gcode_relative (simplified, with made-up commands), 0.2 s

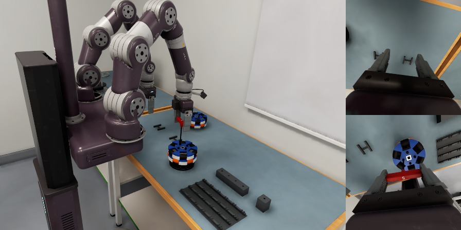R 366 -99 192, 0 0 -100, -20 -98 0, 83. L 356 187 163, 0 0 -100, 1 100 0, 70. Base. Camera -246 -859 669, 54 73 -41, 81 -58 4

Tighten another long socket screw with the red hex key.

T1 G91 G1 X-0.4 Y-0.6 Z-1.1 A0.2 B0.0 C-13.6 S73.5
